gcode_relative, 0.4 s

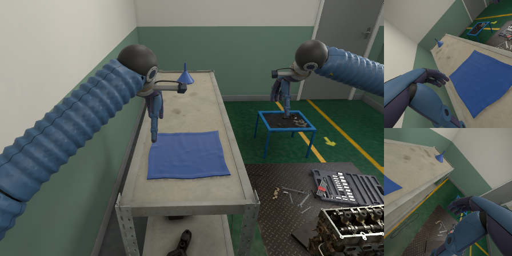R 664 70 1221, 0 0 -100, 100 0 0, 116, tips 15 -27 139, 23 111 142, 6 111 142, -11 111 137. L 487 508 1249, 0 0 -100, -100 0 0, 116, tips 15 27 139, 23 -111 142, 6 -111 142, -11 -112 137. Camera -134 423 1616, 86 -3 -52, -3 -100 0

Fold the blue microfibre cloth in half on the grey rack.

T1 G91 G1 X0.8 Y6.0 Z-0.3 A0.0 B0.0 C0.0 S112.1
T1 M100 (thumb) 0.0 7.0 2.0
T1 M100 (index) 0.0 -7.0 0.0
T1 M100 (middle) 0.0 -7.0 0.0
T1 M100 (ring) 0.0 -7.0 0.0
T2 G91 G1 X6.6 Y-1.3 Z-1.6 A-0.1 B0.1 C-0.1 S112.6
T2 M100 (thumb) 0.0 -6.0 2.0
T2 M100 (index) 0.0 7.0 0.0
T2 M100 (middle) 0.0 7.0 0.0
T2 M100 (ring) 0.0 7.0 0.0
